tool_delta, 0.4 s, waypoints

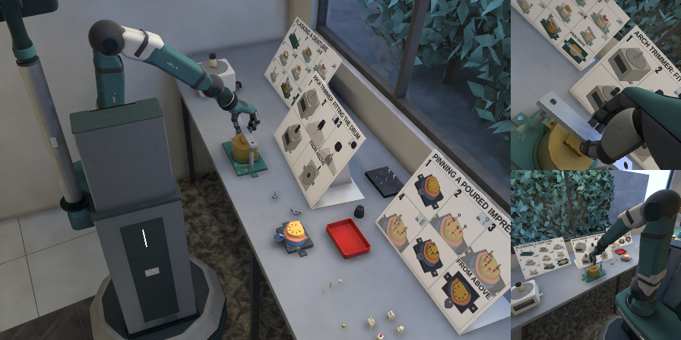R -34 1010 1383, -1 100 0, 93 1 36, 21, tips 15 28 124, 21 64 125, 4 65 126. Base. Camera 1940, 0 66 75, 100 0 0

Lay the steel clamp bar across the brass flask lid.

R501496499500500500485t501516496i499490496m500494497 B501500500
